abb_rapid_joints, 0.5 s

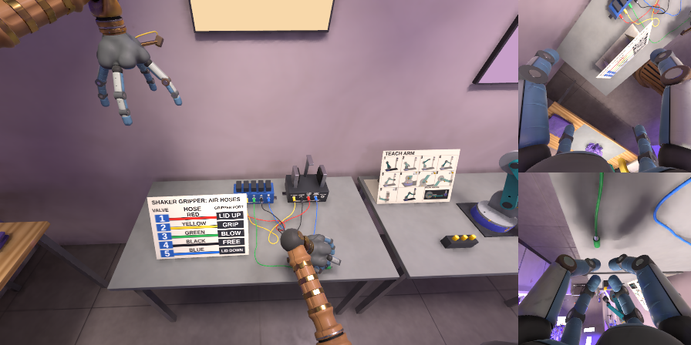R joints -18 -4 3 104 -42 -101 47, 522 -316 78, 10 -66 -74, 74 -45 50, 28, tips 0 -24 179, 24 0 178, 0 24 179, -24 0 179. L joints 46 107 -78 76 -76 105 -56, 764 336 676, 0 0 -100, 0 -100 0, 195, tips 0 110 179, 110 0 179, 0 -110 179, -110 0 179. Torso joints 533. Base. Camera 119 -1 982, 72 -3 -70, -4 -100 0
T_ROB_R: MoveAbsJ [-18.3,-4.0,3.1,103.6,-42.5,-101.4,46.9], vmax, fine, tool0;
T_ROB_R: g_MoveTo 27.6;
T_ROB_R: Set_thumb [0.0,-23.6,178.9];
T_ROB_R: Set_index [23.8,-0.3,178.5];
T_ROB_R: Set_middle [-0.1,23.6,178.7];
T_ROB_R: Set_ring [-23.8,-0.3,179.0];
T_ROB_L: MoveAbsJ [46.0,106.6,-78.3,76.1,-76.3,104.8,-56.5], vmax, fine, tool0;
T_ROB_L: g_MoveTo 195.4;
T_ROB_L: Set_thumb [0.0,109.8,178.8];
T_ROB_L: Set_index [109.8,0.0,178.8];
T_ROB_L: Set_middle [0.0,-109.8,178.8];
T_ROB_L: Set_ring [-109.8,0.0,178.8];
Set_torso [533.4];
Set_base [0.0,0.0,0.0];

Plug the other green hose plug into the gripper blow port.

T_ROB_R: MoveAbsJ [-17.8,-4.9,3.1,100.4,-41.9,-100.2,51.2], vmax, fine, tool0;
T_ROB_R: g_MoveTo 27.8;
T_ROB_R: Set_thumb [0.0,-24.2,178.9];
T_ROB_R: Set_index [23.9,-0.3,178.4];
T_ROB_R: Set_middle [-0.1,23.7,178.7];
T_ROB_R: Set_ring [-23.7,-0.3,178.4];
Set_base [0.1,0.0,0.0];
